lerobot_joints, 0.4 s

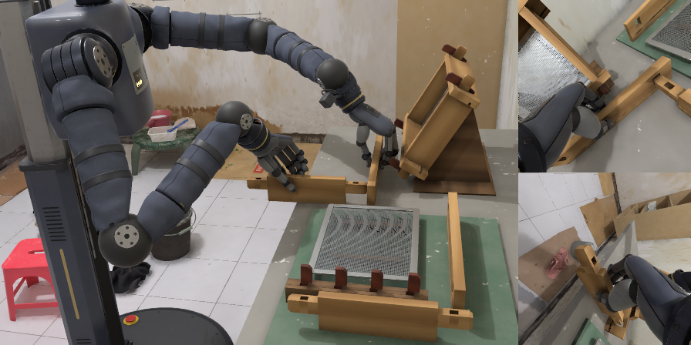R joints 15 34 -28 130 40 -77 -49, 454 -127 861, 54 -15 -83, 10 99 -11, 10, tips 16 33 124, 22 59 125, 4 57 125, -13 55 121, -28 55 109. L joints 81 10 -94 71 -125 56 -129, 646 -48 866, -1 0 -100, -93 36 1, 10, tips 15 -34 124, 17 -60 125, 4 -58 125, -12 -56 121, -28 -55 109. Torso joints 663. Camera 472 -1287 1413, -7 91 -41, 100 4 -8
{"right_j1.pos": 15.5, "right_j2.pos": 34.0, "right_j3.pos": -27.9, "right_j4.pos": 130.2, "right_j5.pos": 40.3, "right_j6.pos": -77.3, "right_j7.pos": -48.6, "right_grip.pos": 10, "right_thumb_x.pos": 15.7, "right_thumb_y.pos": 33.4, "right_thumb_z.pos": 123.8, "right_index_x.pos": 21.9, "right_index_y.pos": 59.3, "right_index_z.pos": 125.2, "right_middle_x.pos": 3.9, "right_middle_y.pos": 57.0, "right_middle_z.pos": 124.9, "right_ring_x.pos": -12.6, "right_ring_y.pos": 54.9, "right_ring_z.pos": 121.4, "right_little_x.pos": -27.8, "right_little_y.pos": 55.5, "right_little_z.pos": 109.0, "left_j1.pos": 80.5, "left_j2.pos": 10.3, "left_j3.pos": -93.6, "left_j4.pos": 71.3, "left_j5.pos": -124.7, "left_j6.pos": 56.1, "left_j7.pos": -128.9, "left_grip.pos": 10, "left_thumb_x.pos": 14.8, "left_thumb_y.pos": -34.0, "left_thumb_z.pos": 123.6, "left_index_x.pos": 17.5, "left_index_y.pos": -59.6, "left_index_z.pos": 125.0, "left_middle_x.pos": 4.2, "left_middle_y.pos": -58.1, "left_middle_z.pos": 124.9, "left_ring_x.pos": -12.1, "left_ring_y.pos": -55.9, "left_ring_z.pos": 121.1, "left_little_x.pos": -27.6, "left_little_y.pos": -55.0, "left_little_z.pos": 108.7, "t1.pos": 662.5}

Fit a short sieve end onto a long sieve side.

{"right_j1.pos": 16.2, "right_j2.pos": 34.2, "right_j3.pos": -27.5, "right_j4.pos": 129.0, "right_j5.pos": 41.4, "right_j6.pos": -76.9, "right_j7.pos": -49.4, "right_grip.pos": 0, "right_thumb_x.pos": 13.6, "right_thumb_y.pos": 65.4, "right_thumb_z.pos": 108.9, "right_index_x.pos": 20.0, "right_index_y.pos": 39.3, "right_index_z.pos": 116.4, "right_middle_x.pos": 4.6, "right_middle_y.pos": 45.8, "right_middle_z.pos": 119.2, "right_ring_x.pos": -12.0, "right_ring_y.pos": 50.8, "right_ring_z.pos": 119.5, "right_little_x.pos": -27.8, "right_little_y.pos": 55.4, "right_little_z.pos": 109.0, "left_j1.pos": 80.6, "left_j2.pos": 10.3, "left_j3.pos": -93.5, "left_j4.pos": 71.4, "left_j5.pos": -124.7, "left_j6.pos": 56.2, "left_j7.pos": -128.8, "left_grip.pos": 0, "left_thumb_x.pos": 16.8, "left_thumb_y.pos": -65.8, "left_thumb_z.pos": 108.6, "left_index_x.pos": 19.5, "left_index_y.pos": -39.7, "left_index_z.pos": 117.0, "left_middle_x.pos": 4.3, "left_middle_y.pos": -49.9, "left_middle_z.pos": 120.8, "left_ring_x.pos": -12.0, "left_ring_y.pos": -52.5, "left_ring_z.pos": 119.7, "left_little_x.pos": -27.6, "left_little_y.pos": -54.9, "left_little_z.pos": 108.7, "t1.pos": 662.6}
